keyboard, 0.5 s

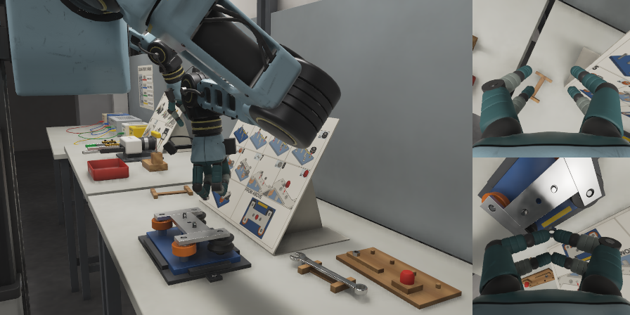R -44 247 816, 9 100 -1, 15 0 99, 3, tips 19 -9 110, 19 10 110, -19 6 108, -19 -7 108. L -126 128 1228, 30 88 36, 77 0 -64, 56, tips 19 36 131, 19 -36 131, -19 -36 131, -19 36 131. Base. Camera 353, 0 19 98, 100 0 0

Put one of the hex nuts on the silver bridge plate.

R> a16 f21 w9 q6 x3
